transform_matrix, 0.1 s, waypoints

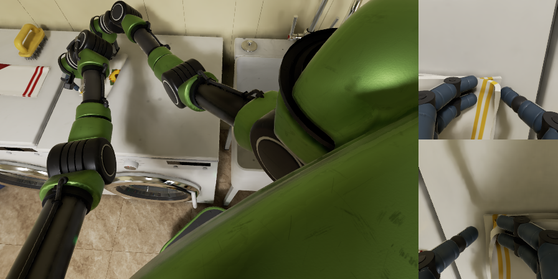R 881 -192 328, 37 25 -90, -73 -51 -44, 22, tips 0 -21 145, 12 18 146, -12 18 146. L 762 -44 328, 23 20 -95, 72 63 30, 26, tips 0 22 146, 12 -21 146, -12 -20 146. Camera 82 -43 942, 33 -30 -90, -67 -74 0
right matrix: 0.572 -0.734 0.366 0.881 -0.820 -0.513 0.253 -0.192 0.002 -0.445 -0.896 0.328; gripper: 0.022; thumb: 0.000 -0.021 0.145; index: 0.012 0.018 0.146; middle: -0.012 0.018 0.146
left matrix: -0.657 0.719 0.226 0.762 0.754 0.626 0.202 -0.044 0.004 0.303 -0.953 0.328; gripper: 0.026; thumb: 0.000 0.022 0.146; index: 0.012 -0.021 0.146; middle: -0.012 -0.020 0.146

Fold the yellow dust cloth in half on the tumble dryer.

right matrix: 0.572 -0.739 0.357 0.886 -0.820 -0.516 0.247 -0.187 0.002 -0.434 -0.901 0.339; gripper: 0.026; index: 0.012 0.021 0.147; middle: -0.012 0.022 0.147
left matrix: -0.657 0.719 0.225 0.768 0.754 0.625 0.202 -0.038 0.005 0.303 -0.953 0.339; gripper: 0.016; thumb: 0.000 0.015 0.144; index: 0.012 -0.017 0.146; middle: -0.012 -0.016 0.145
